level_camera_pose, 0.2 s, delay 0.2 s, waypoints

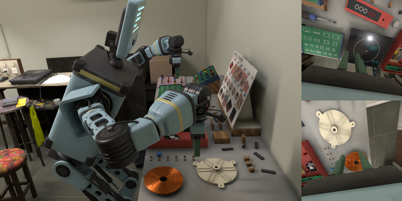R 125 520 747, -1 100 0, -8 0 -100, 42. L 128 478 1473, 0 100 0, -9 0 -100, 21. Base. Camera 673, -3 39 92, 100 7 0
R531630437499600500492500400042 L532619618500600500491500400021 B500500500

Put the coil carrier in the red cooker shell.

R547643446501600500492500400043
